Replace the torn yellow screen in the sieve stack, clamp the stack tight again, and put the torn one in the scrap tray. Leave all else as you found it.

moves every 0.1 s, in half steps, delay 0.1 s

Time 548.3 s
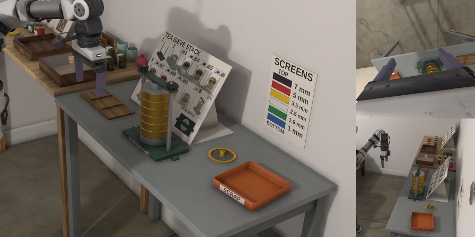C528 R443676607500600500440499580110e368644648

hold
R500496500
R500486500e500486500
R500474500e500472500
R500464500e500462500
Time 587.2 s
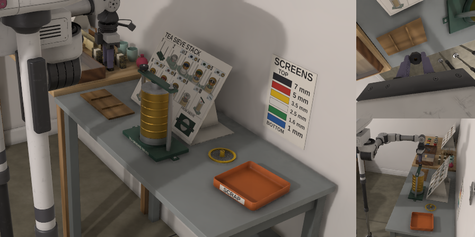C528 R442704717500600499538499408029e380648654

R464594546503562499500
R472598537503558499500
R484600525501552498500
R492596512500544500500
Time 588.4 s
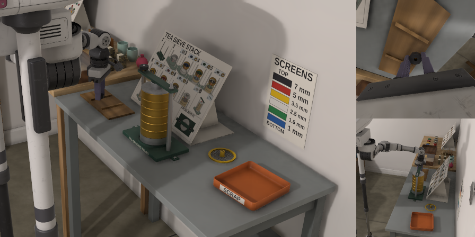C528 R434740727500600500476500403029e384667655

R496526502
R496528502
R499522502
R499516502
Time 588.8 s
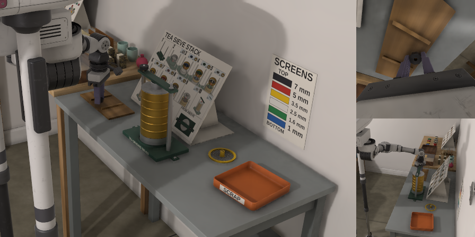C528 R433745728500600500476500403029e385669655

R500512500
hold
R501506498
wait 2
R500500500500500500500
hold
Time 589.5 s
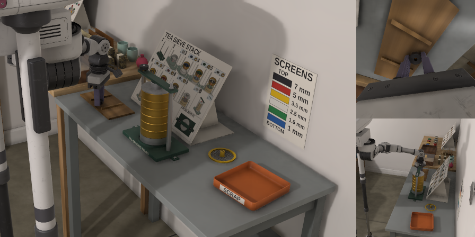C528 R433746728500600500476500403029e386670655

hold
hold
R500500500500500500521
hold
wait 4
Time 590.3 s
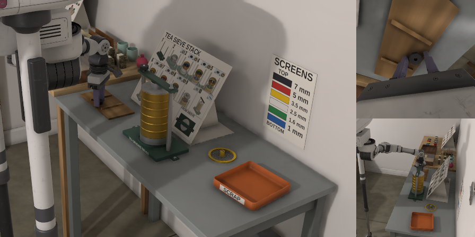C528 R433746728500600500476500403048e386670655

hold
hold
R500482500
R501460498500502500500
R501432498500512500500
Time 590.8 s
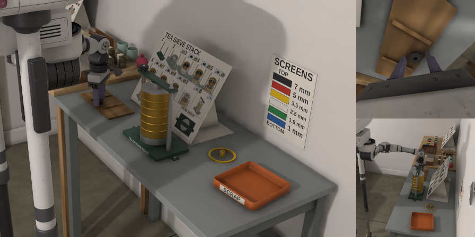C528 R433744728500600500476500403050e385669655

R501410498500526500500
R506398494498540499500
R513396487498550499500
R521396478500558500500
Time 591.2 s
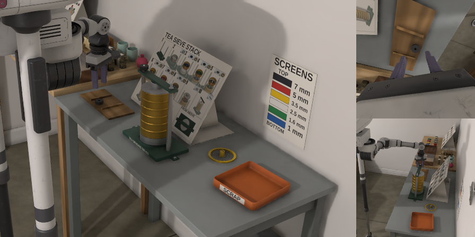C528 R434724727500600500454500411050e382659655

R527400469500562500500
R535408460499564502500
R543414454499564502500e502466501
R551422447498566499500e501468498
